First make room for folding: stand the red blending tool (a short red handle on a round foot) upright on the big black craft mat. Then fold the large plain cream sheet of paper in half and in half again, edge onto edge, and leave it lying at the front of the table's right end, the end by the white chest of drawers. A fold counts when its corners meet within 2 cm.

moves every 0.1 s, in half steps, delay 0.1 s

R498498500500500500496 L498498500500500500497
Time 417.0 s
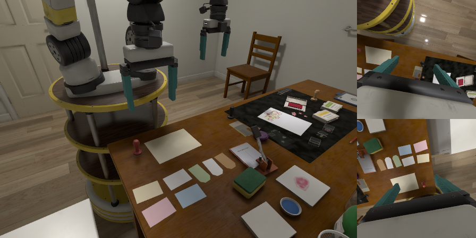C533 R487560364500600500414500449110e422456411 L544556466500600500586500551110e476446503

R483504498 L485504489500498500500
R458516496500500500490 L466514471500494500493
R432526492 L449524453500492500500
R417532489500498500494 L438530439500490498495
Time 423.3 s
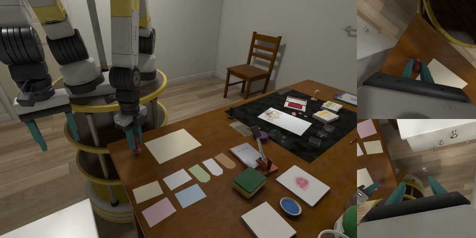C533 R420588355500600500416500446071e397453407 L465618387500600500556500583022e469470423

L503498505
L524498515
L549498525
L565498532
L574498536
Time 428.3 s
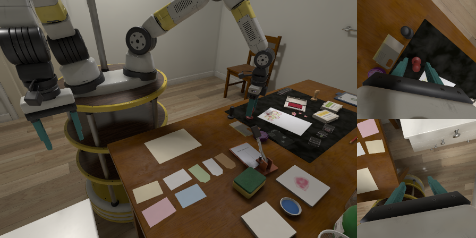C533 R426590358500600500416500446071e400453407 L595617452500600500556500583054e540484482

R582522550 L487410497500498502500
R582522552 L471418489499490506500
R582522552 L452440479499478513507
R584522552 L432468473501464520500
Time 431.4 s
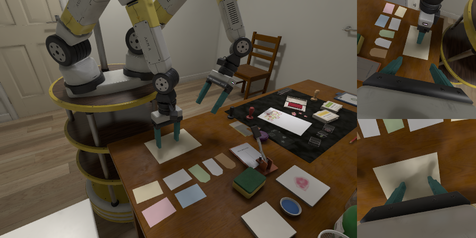C533 R495625399500600500416500446071e459478413 L533597424452582469446500584088e527470480

R498510500
R498510500
R498510500
R498510500
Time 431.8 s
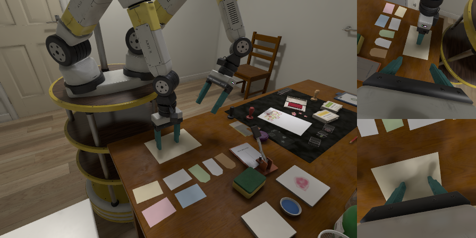C533 R495628399500600500416500446071e460480412 L533597424452582469446500584088e527470480

R498510500
R498498500500500500497
hold
hold
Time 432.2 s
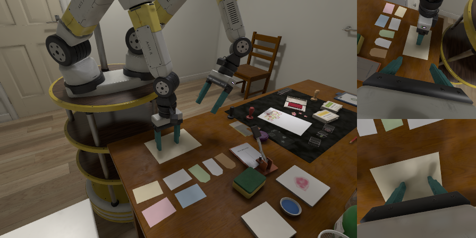C533 R495628399500600500416500446071e461480412 L533597424452582469446500584088e527470480

R496500501500500498509
hold
hold
R499500502
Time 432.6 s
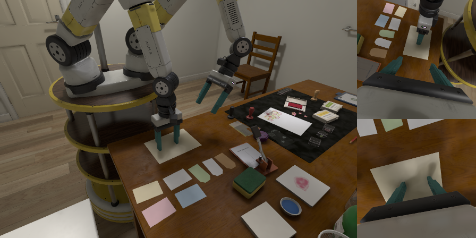C533 R495628399500600500416500446068e460480412 L533597424452582469446500584088e527470480

R496502501500500502500
R484502494
R470502485
R455502474
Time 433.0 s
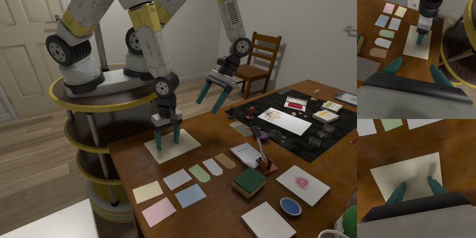C533 R493628398500600500416500446070e459479411 L533597424452582469446500584088e527470480

R445502468500502500500
R436502464
R431502461500502500500
R429502460
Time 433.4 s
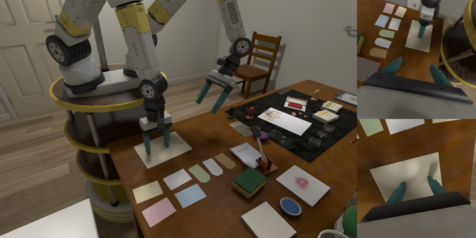C533 R481628391500600500415500447070e452477404 L533597424452582469446500584088e527470480

R429502460500502500500
R433502463
R441502467500502500500
R450502473
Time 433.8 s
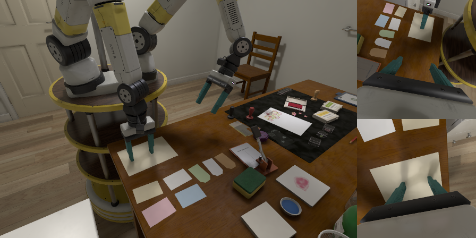C533 R467628382500600500414500448070e444476397 L533597424452582469446500584088e527470480

R462502480
R477502489
hold
hold
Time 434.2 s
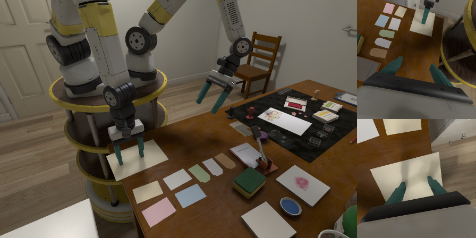C533 R461628379500600500414500449070e441475394 L533597424452582469446500584088e527470480

hold
R493482498
R488462495501502498500 L494500499500500500496
R479456491507502488500 L479504489497500505500
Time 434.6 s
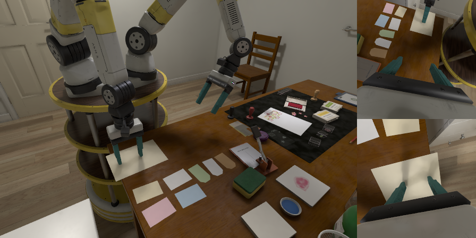C533 R460624378501600500414501449070e437472395 L533597424452582469446500584088e527470480

R472460484514500480500 L464512478494500510486
R469472481517498475500 L454516472492502510500
R471486482516500472500e365518436 L452516472492502510500
R472494484516500472500e369530441 L454516472493500512488
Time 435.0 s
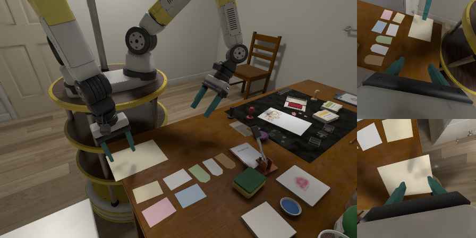C533 R453618375518598511416521450070e409471383 L524600418446577466447500585074e531474479

R472494484518500471500e362542447 L449518469491500514500
R469492481521500468500e357552454 L445520466491500514500
R469490481520500464500e360560464 L442520465489500515490
R466492479523500459500 L435524460487502515500
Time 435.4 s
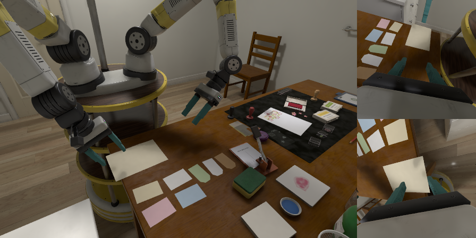C533 R447617371540589524424546455070e379481374 L512605410437567461447500585054e538483477

R461492476527500457494 L428528456488502519489
R466500479528500454500 L422528451487502522500
R476510485528500452483 L423530453486500520497
R488526495528502452500 L432538459489500515500
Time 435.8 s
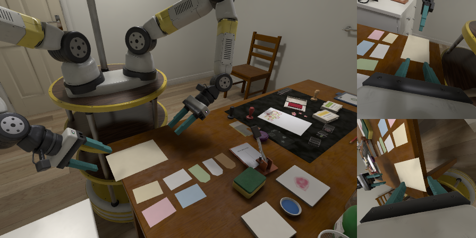C533 R440617366566564540445577467070e349505370 L495612399427553457449500586040e548499472

R499540502526502455476 L443548467492500510500
R505540505524500461500 L459544477495500505500
R505532505518500471500 L479534489
R503518505510500483500 L491520496
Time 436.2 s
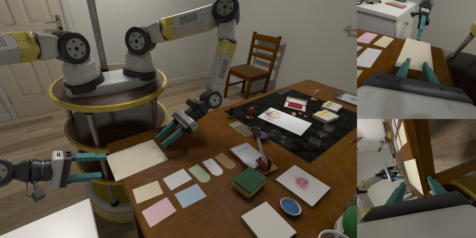C533 R440625366581534549471594483062e338536369 L486622394424547455449500586040e553514468

hold
hold
hold
hold
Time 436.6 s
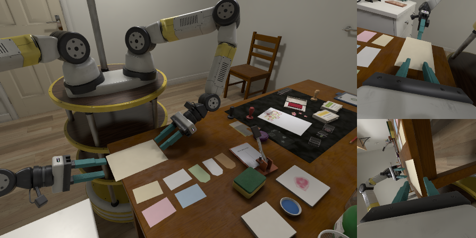C533 R440626366581531549473595484046e338539369 L486622393425548455449500586040e553515468

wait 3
L503500503
R502500501
hold
R500498502
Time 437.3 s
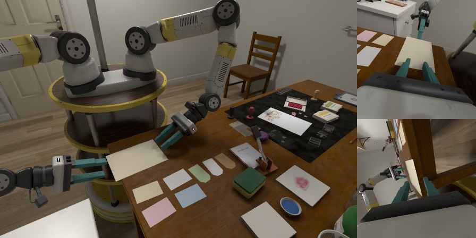C533 R441626366581531549473595484046e338539369 L486623394425548455449500586040e553515468

hold
R500498502
R510500508 L498506500
R524502515 L496514499500498500500
R531502517 L496518499
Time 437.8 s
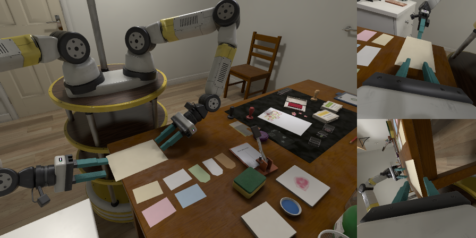C533 R443626368581531549473595484046e339539368 L486624393425548454448500586040e554517468

R527502516500498500500 L498518500
R517502510 L499512502
R505500505
hold
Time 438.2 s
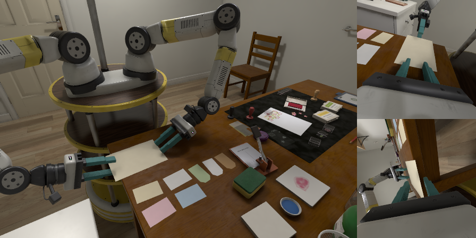C533 R447627370581531550473595484046e341540367 L485626393424547454448500585040e554519468

R499498502500500498460
R500498502500500498460
R500500500500500500460
R500500500500500500460
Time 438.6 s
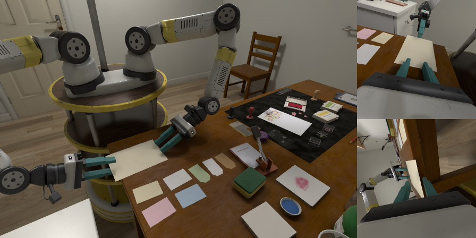C533 R447627370581531550474595484019e341541367 L485626393424546454448500585040e554519468

hold
hold
hold
hold
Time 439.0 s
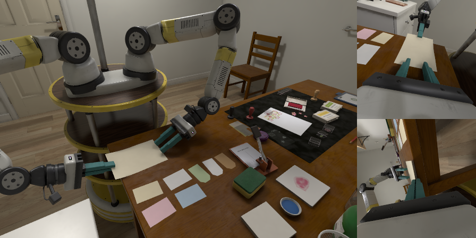C533 R447627370581531550474595484002e341541367 L485626393424546454448500585040e554519468

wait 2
R503488505491500514500
R506478507484500527500
R506472507481500531500
R506472507481500531500
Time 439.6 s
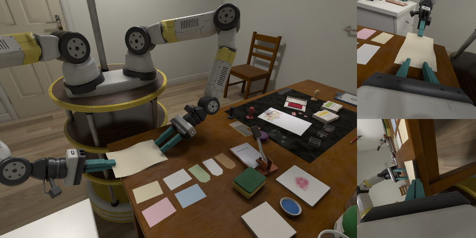C533 R448624371576545547462589477002e346524366 L485626393424546454448500585040e554519468

R505472505481500531500
R508472506481500531500
R510470508481500531500
R513470509481500531500
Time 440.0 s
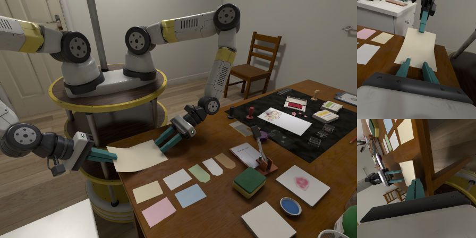C533 R450617372562568538442573465002e360499368 L485626393424546454448500585040e554519468

R515470511481498531500
R517470512481498531500
R518470514481500531500
R518470514481500531500
